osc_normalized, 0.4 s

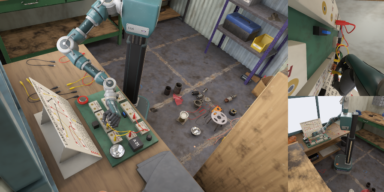R 623 0 845, 80 -29 -53, 38 92 6, 0, tips 16 35 106, 19 55 107, 7 45 63, -10 43 56, -22 42 51. Base. Camera 1211 182 1791, -67 -3 -74, -19 97 14

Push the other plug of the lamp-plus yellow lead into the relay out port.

[-0.003, 0.000, -0.015, 0.000, 0.000, 0.000, 1.00, 0.005, 0.007, -0.002, 0.000, 0.000, 0.000, 0.000, 0.000, 0.000, 0.000, 0.000, 0.000, 0.000, 0.000, 0.000, 0.000, 0.000, 0.000]
